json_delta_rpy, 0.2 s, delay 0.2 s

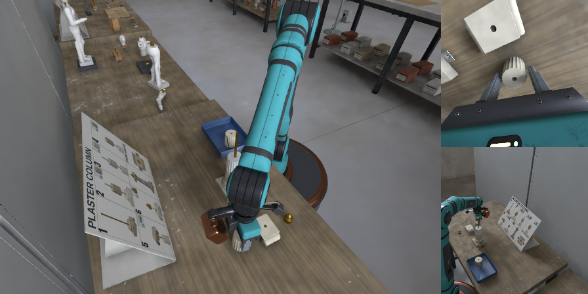R 610 245 44, 0 0 -100, 48 88 0, 57. Camera 913 439 717, -54 -50 -68, -69 72 2

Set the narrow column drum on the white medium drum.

{"arm": {"grip": 0.46}}
